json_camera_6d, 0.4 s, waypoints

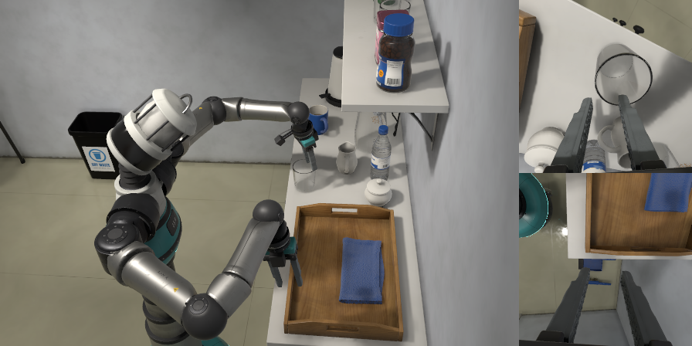R 74 268 1376, 24 77 60, 96 -9 -27, 39. L 173 -33 1866, 24 66 71, -39 -61 70, 32. Camera 1285, -7 -77 -63
{"right": {"position": [0.074, 0.268, 1.376], "rotation": [0.151, -0.638, 0.755, 0.960, -0.089, -0.267], "gripper": 0.039}, "left": {"position": [0.173, -0.033, 1.866], "rotation": [-0.891, 0.441, -0.111, -0.387, -0.606, 0.695], "gripper": 0.032}}

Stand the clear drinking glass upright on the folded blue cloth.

{"right": {"position": [0.074, 0.268, 1.376], "rotation": [0.151, -0.638, 0.755, 0.960, -0.089, -0.267], "gripper": 0.039}, "left": {"position": [0.165, 0.005, 1.881], "rotation": [-0.892, 0.438, -0.115, -0.387, -0.605, 0.696], "gripper": 0.032}}
